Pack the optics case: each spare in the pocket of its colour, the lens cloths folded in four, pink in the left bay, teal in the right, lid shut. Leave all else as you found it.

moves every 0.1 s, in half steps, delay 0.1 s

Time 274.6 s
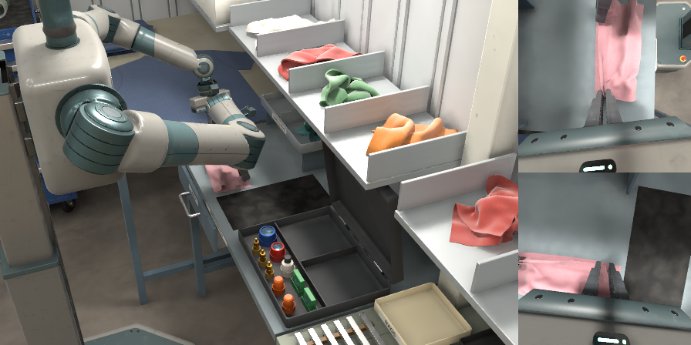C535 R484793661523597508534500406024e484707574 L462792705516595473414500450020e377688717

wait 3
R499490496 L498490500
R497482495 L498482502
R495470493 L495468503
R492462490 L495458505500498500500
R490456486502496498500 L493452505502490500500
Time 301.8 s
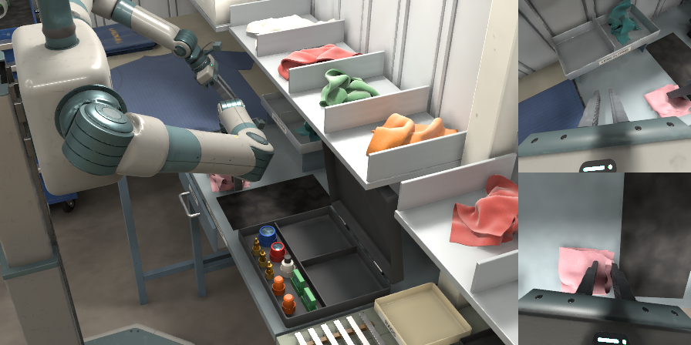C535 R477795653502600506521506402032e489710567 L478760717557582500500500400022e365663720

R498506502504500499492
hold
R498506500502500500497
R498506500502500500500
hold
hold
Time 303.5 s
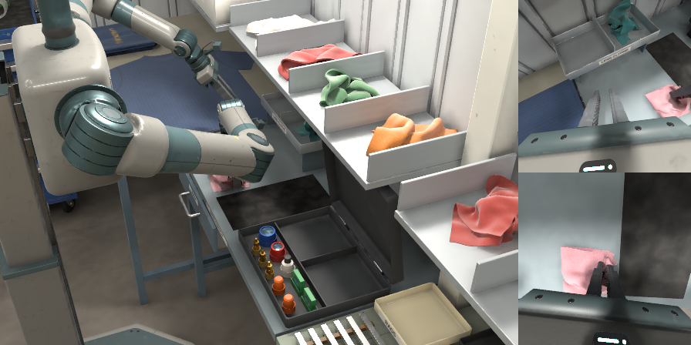C535 R477795653502600508521507403007e489711566 L478760717557582500500500400022e365663720

hold
hold
R500506500500502498497
R500500500
R502496500
R502488500
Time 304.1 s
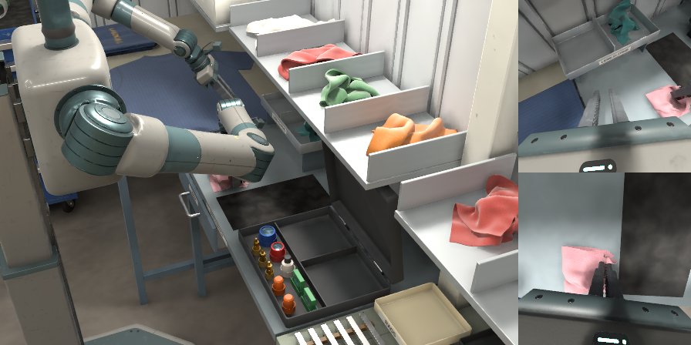C535 R477794653502600507521507402004e489710566 L478760717557582500501500400022e365663720

R502482498500500498497
R502474498e508484503
R501466496501500496500e511478506
R498456498499500494500
R498454498498500491500
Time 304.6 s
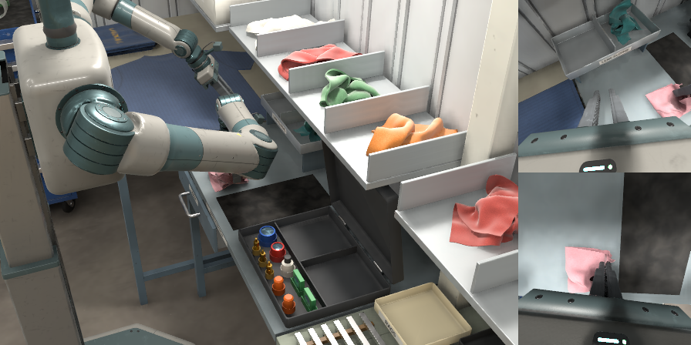C535 R477789654504600508521507403003e491708566 L478760717557582500500500400022e365663720

R498454500498500491500
R498460500498500491500
R498466500498500491500
R498478498
hold
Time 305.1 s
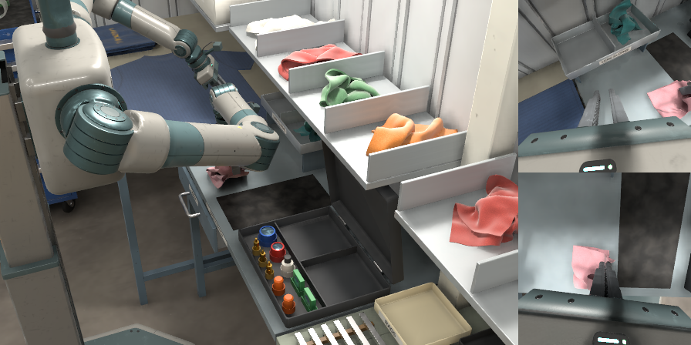C535 R477782654509599506521504402003e492704568 L478760717557582500500500400022e365663720

hold
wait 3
R500488498
R500478498500498498500
R503464496501498496500
R505452495499496494500
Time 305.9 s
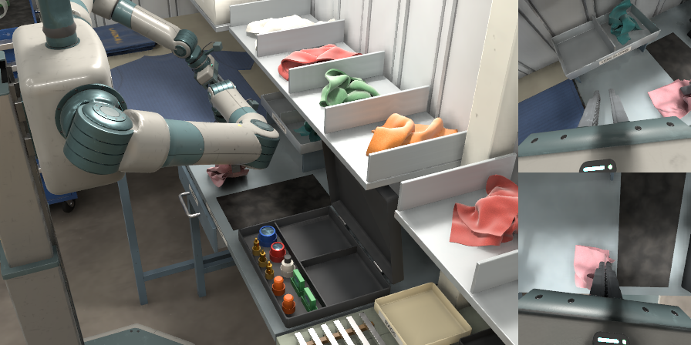C535 R477780654510599506522503402003e493702568 L478760717557582500500500400022e365663720

R507444495499496492500
R507440493498496491500
R512440490498494491500
R517442485498494491500e520462500
R527450474499494492500e529468487
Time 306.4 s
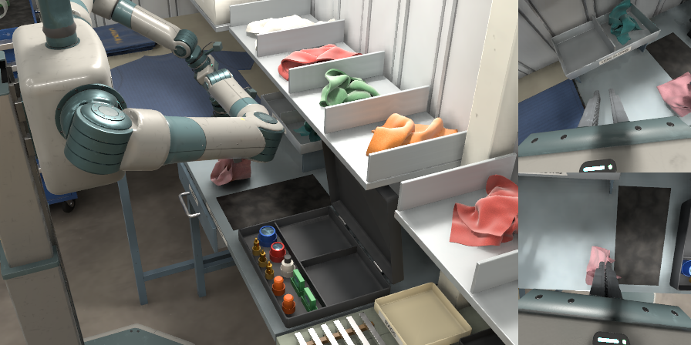C535 R479770653515599505525501403003e496697569 L478760717557582500500500400022e365663720

R537460466501494492500e537470476
R544470457501496492500
R547476454501496492500
R550480450501496492500
R550482450501496492500
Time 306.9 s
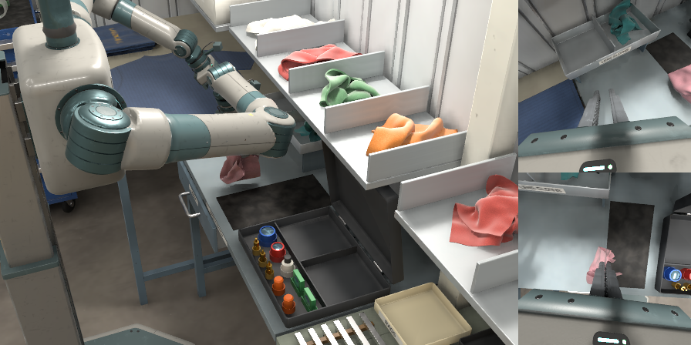C535 R487763647520598507528501404003e504692562 L478760717557582500500500400022e365663720

R550482450501494492500
R550484450501494492500
R550482450501494492500
R550482450503496492500
R550482448503496492500e536480448
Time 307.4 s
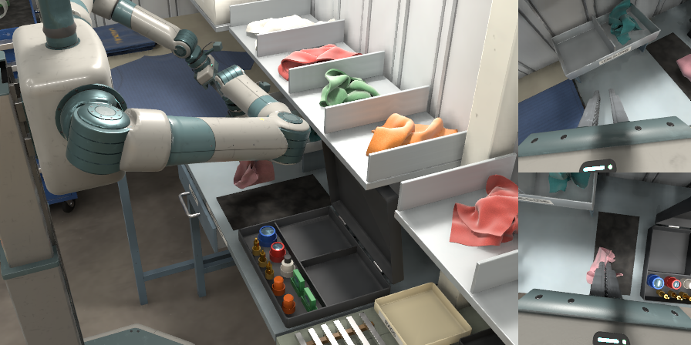C535 R496760638525596509532500405003e511690552 L478760717557582500500500400022e365663720

R548482450501496494500e534480447
R542484457501496494500
R533488465
R520492477501498496500
R511494486
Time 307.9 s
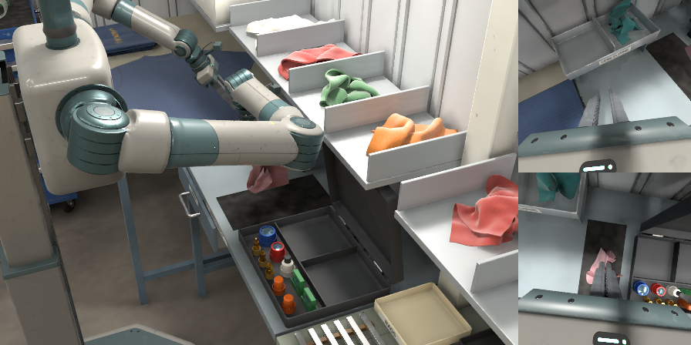C535 R505758630528595511534500406003e517687543 L478760717557582500500500400022e365663720

hold
hold
hold
hold
hold
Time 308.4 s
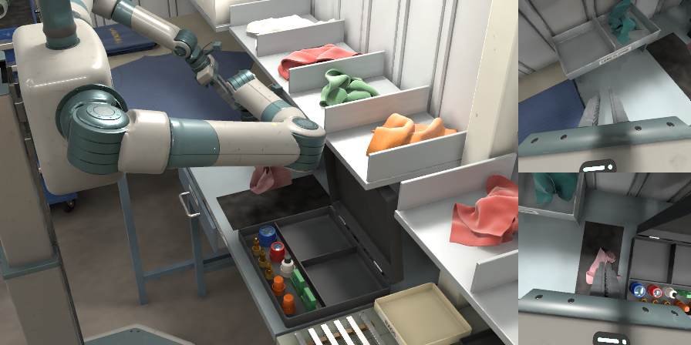C535 R506757629529595511534500406003e517687542 L478761717557582500500500400022e365663720

hold
R507498493500500498500
R517500485503500496500
R533500476503500494500
R545500467503500492500
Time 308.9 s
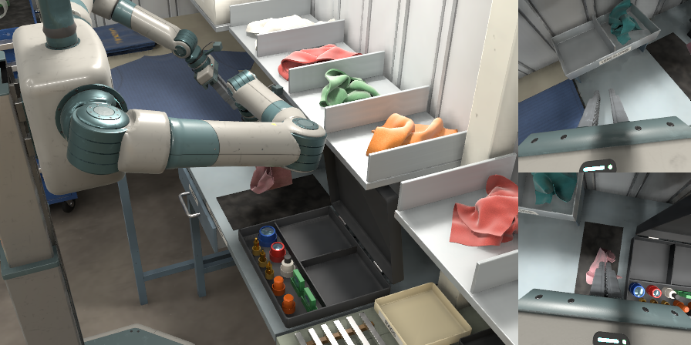C535 R507758628530595511534500406003e518687540 L478761717557582500500500400022e365663720

R552500461504500491500
R554500459504500489500
R553500457504500491500
R551500456504500491500e517492452
R543500453e517490450
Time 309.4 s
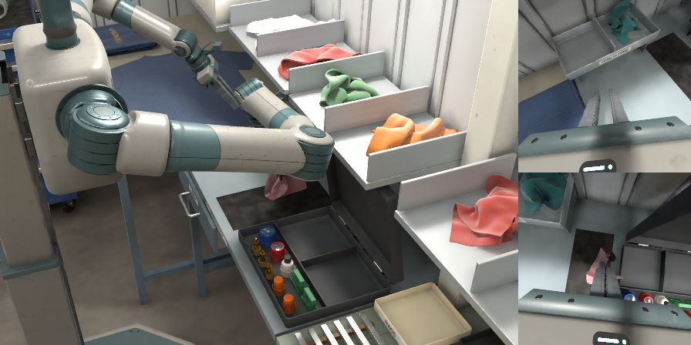C535 R517758621536592513534500406003e521687531 L478760717557582500500500400022e365663720

R538500450
R530502447
R524502445500500498500
R520502447
R518500446
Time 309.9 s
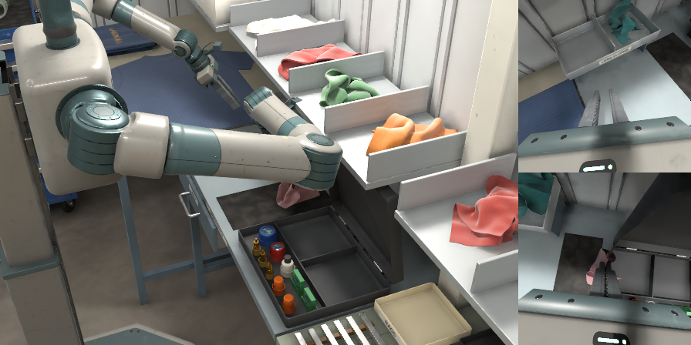C535 R524759612538591514534500406003e524686521 L478761717557582500500500400022e365663720

R518500446
R520502447
R520504447e507494450
R519508451
R513514460500500502500
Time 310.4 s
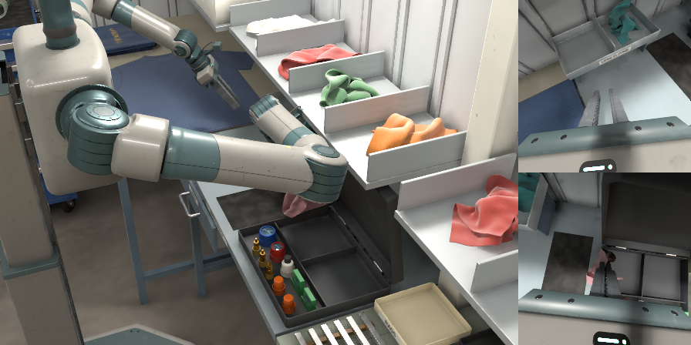C535 R528759602538591514534500406003e525685510 L478760717557582500500500400022e365663720

R510524467
R506530479499500504500
R505534485
R502534490499500504500
R500536490
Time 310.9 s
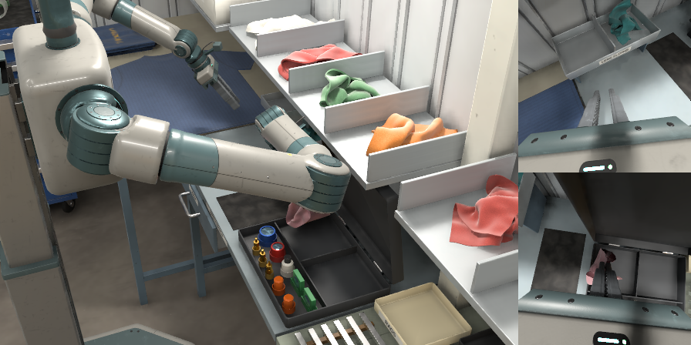C535 R530764597537592514534501406003e525688506 L478761717557582500500500400022e365663720

R500536488
R503536484499500504500
R506532481
R508528477499500504500e498506487
R509528475497500504500
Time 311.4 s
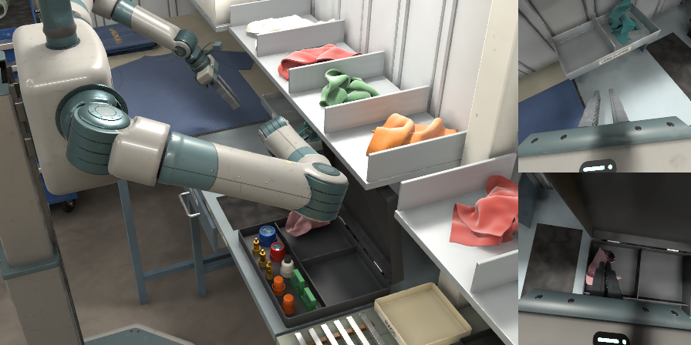C535 R530771595535593513534501406003e524691504 L478760717557582500500500400022e365663720

R509528473497498506500
R509528471
R507528471499500506500
R507528471499500506500
R509528471
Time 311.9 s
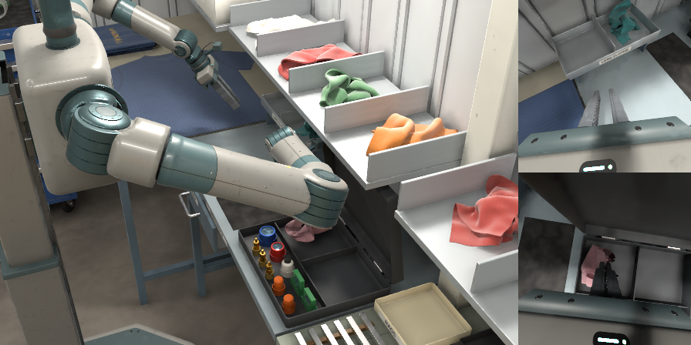C535 R532777590532594512534500406003e523693500 L478761717557582500500500400022e365663720

R509526471499500504500
R509526473499500504500
R509524473499500504500
R509524473497500506500
R509522473
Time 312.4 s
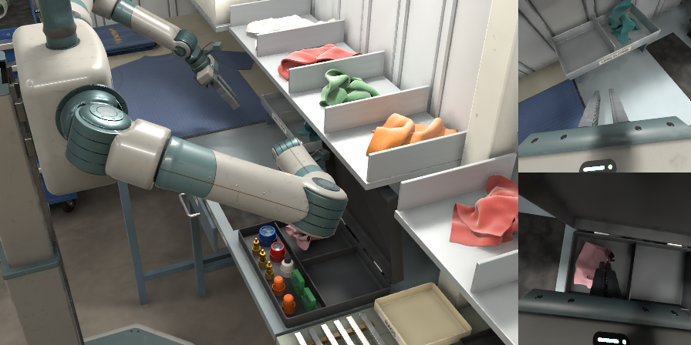C535 R534782585529595511534501406003e522695496 L478760717557582500500500400022e365663720

R509522475497500506500
R509522473
R509522475499500504500
R506518477499500504500
R506514481e501498494
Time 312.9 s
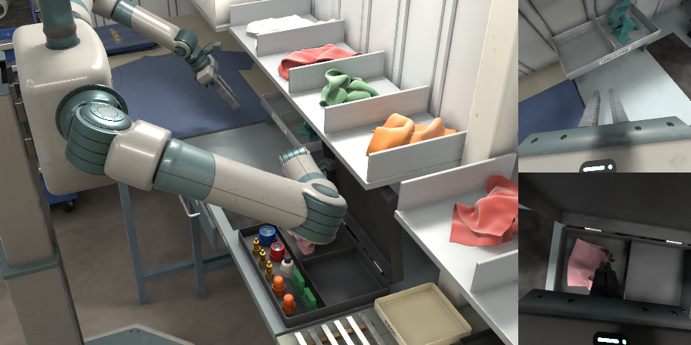C535 R536787580526596510534500406003e522696493 L478761717557582500500500400022e365663720

hold
R501504492
hold
hold
hold
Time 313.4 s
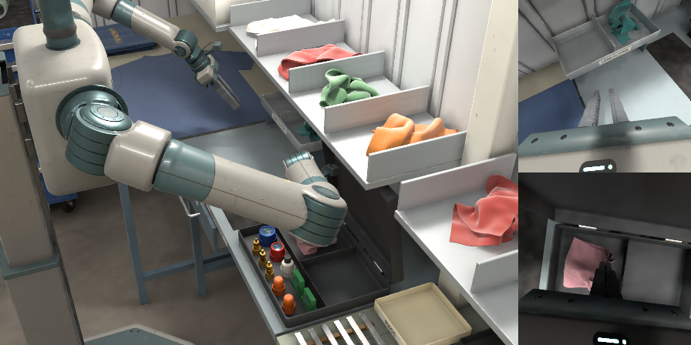C535 R537789579525596509534500406003e522695492 L478760717557582500500500400022e365663720

hold
R500502498
R501506496
R499510494
R500514490
R498514489
R498512489
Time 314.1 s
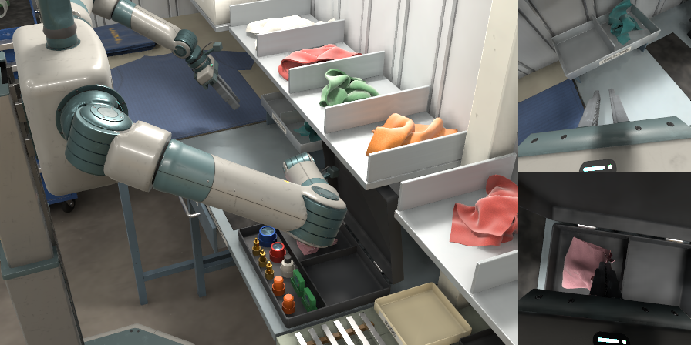C535 R537790578525596509534500406003e521696492 L478761717557582500500500400022e365663720

hold
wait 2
R498500498
hold
hold
R498500498500500500519
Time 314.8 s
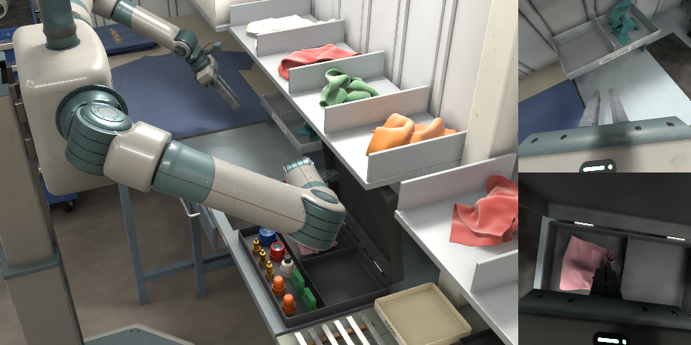C535 R537792577525596509534500406003e521697491 L478761717557582500500500400022e365663720

hold
hold
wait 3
R500492498
R499488496
R499480492
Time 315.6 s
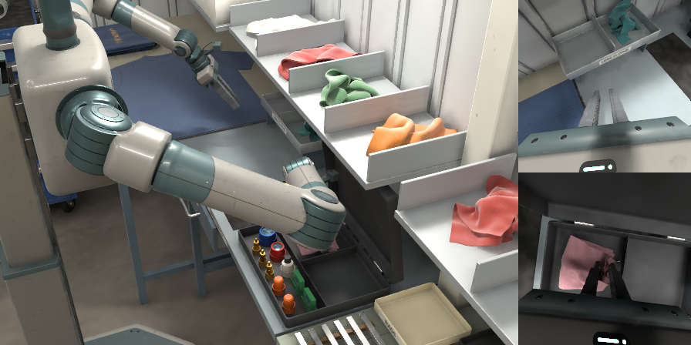C535 R537791577525596509534500406022e521697491 L478761717557582500500500400022e365663720

R500474488
R501468484
R502464480501500496500
R502462476503500494500
R502460476503500492500
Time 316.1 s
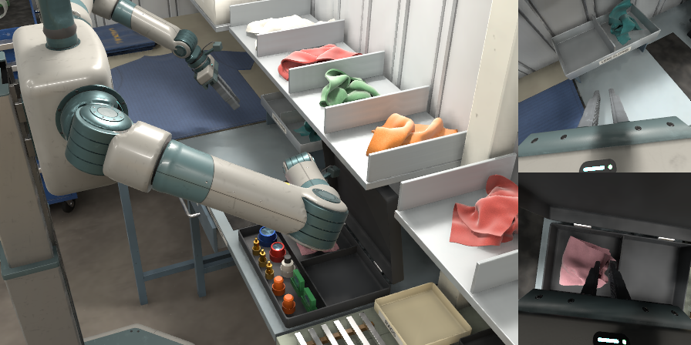C535 R537786574526596510534500406022e522694487 L478761717557582500500500400022e365663720

R498456477503500492500
R493454482504500491500
R485452491504500491500e505478485
R478452496504500489500
R478456500504500491500
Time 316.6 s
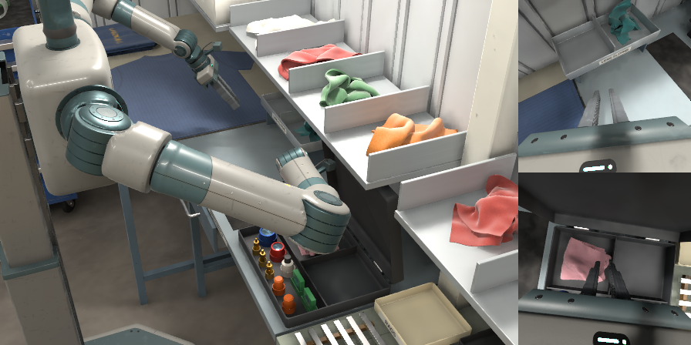C535 R536778572532594512534500406022e522690482 L478760717557582500500500400022e365663720

R481464503503500492500
R487476502
hold
R496494499500500498500
hold
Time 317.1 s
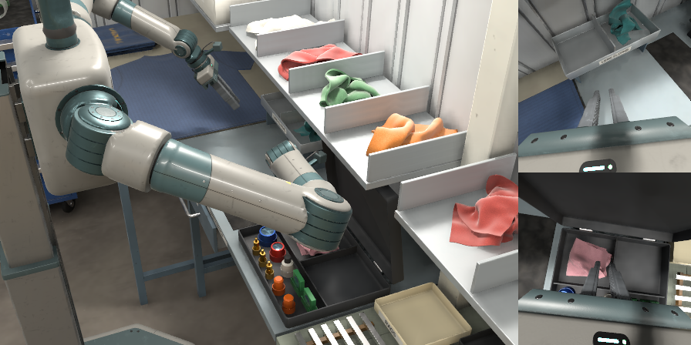C535 R533773572535593513534501406022e523689482 L478761717557582500500500400022e365663720

hold
hold
R501502504500500500488
R504506511500500502500
R508512522
R513516531499500504500
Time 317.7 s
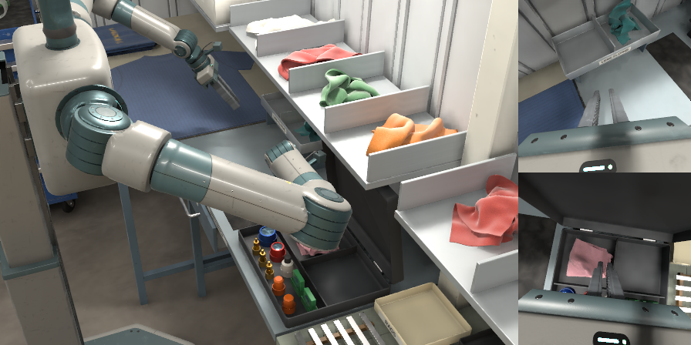C535 R534774573535593513534500406009e523690484 L478760717557582500500500400022e365663720

R514518535499500504500
R514520537499500506500
R513526531497500506500
R508532522497500508500
R506538511497500508500
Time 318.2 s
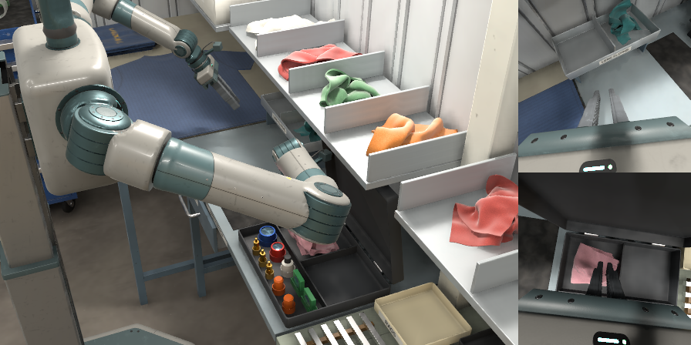C535 R536778580532594512534500406009e523692491 L478761717557582500500500400022e365663720

R504540503499500508500e497512518
R499540496499500508500
R494536491499500508500
R486528485499500508500
R481520482
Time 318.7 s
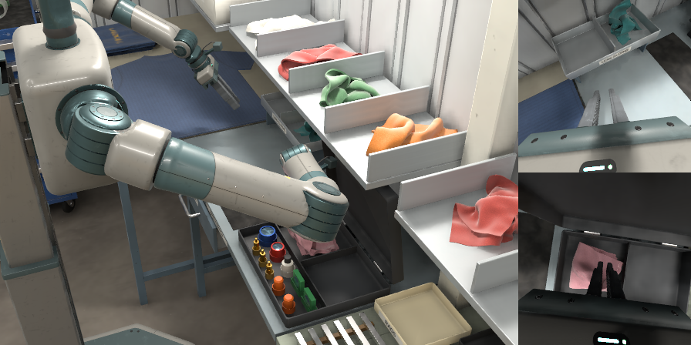C535 R537786581527596510534500406009e522695493 L478760717557582500500500400022e365663720

R477512480497500504500
R476508477
R474508477499500504500
R474508477
R477510480
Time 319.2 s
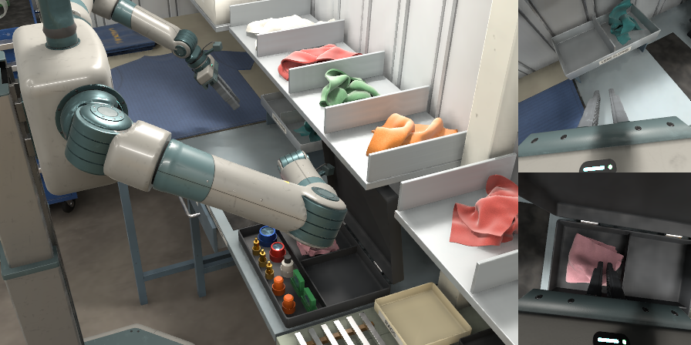C535 R533788577524597509534500406009e521696490 L478761717557582500500500400022e365663720

R479510482500500502500
R482514485
R484514487
R486516489
R488516490
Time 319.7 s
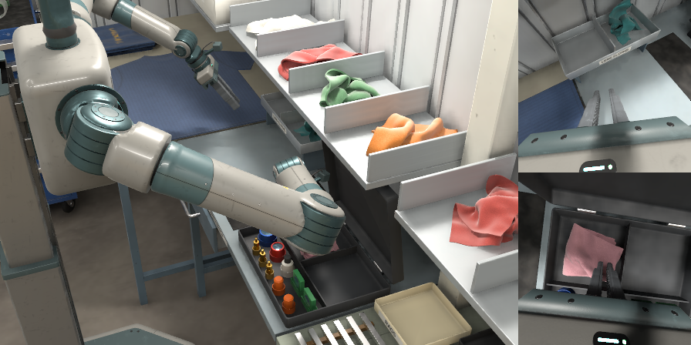C535 R529791574523597509534501406009e520698488 L478761717557582500500500400022e365663720

R488514490
R491510492
R493506495
hold
hold
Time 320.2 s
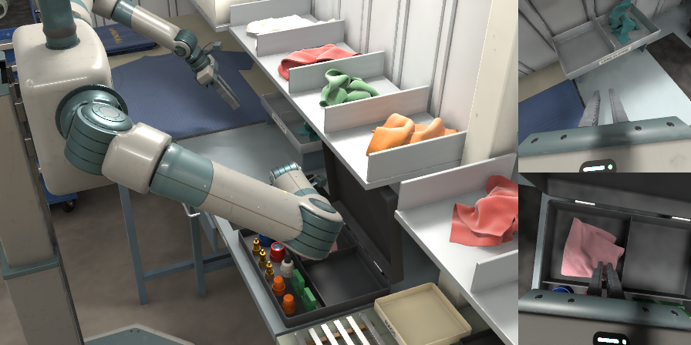C535 R527793573523597509534501406009e520699487 L478760717557582500500500400022e365663720

hold
R499494496
R497486495
R498474498500500498500e508484501
R498464498501500496500e510478500
R500456500
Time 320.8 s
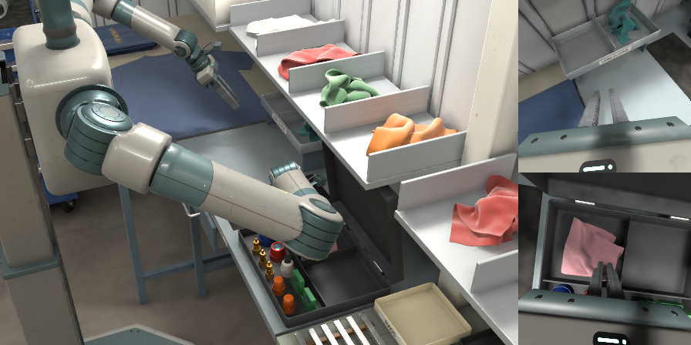C535 R527791573523597509534500406009e520698487 L478761717557582500500500400022e365663720

R498454502501498496500
R497450508503496494500
R493448515503492492500
R489448526506486491500
R485446536506482489500
